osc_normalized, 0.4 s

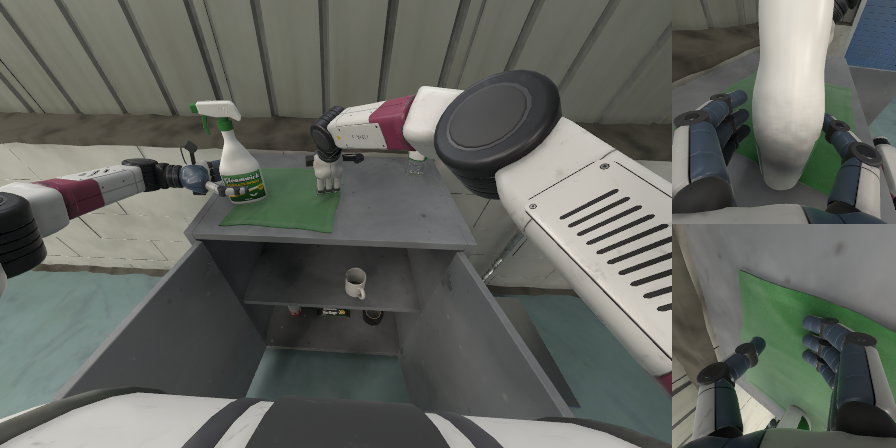R 780 74 939, 51 15 -85, -81 -23 -53, 43, tips 0 -31 145, 23 29 146, 0 29 147, -23 29 146. L 715 299 969, 28 -94 -21, -96 -29 0, 81, tips 0 50 145, 23 -49 147, 0 -49 147, -23 -49 147. Camera 182 5 1318, 72 4 -69, 6 -100 0

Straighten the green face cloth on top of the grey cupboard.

[0.000, 0.000, 0.000, 0.000, 0.000, 0.000, 0.31, 0.000, 0.000, 0.000, 0.000, 0.000, 0.000, 0.000, 0.000, 0.000, 0.000, 0.000, 0.000, 0.000, 0.000, 0.000, 0.000, 0.000, 0.000, 0.08, 0.000, -0.029, 0.001, 0.000, 0.094, 0.000, 0.000, 0.094, 0.000, 0.000, 0.094, 0.000]
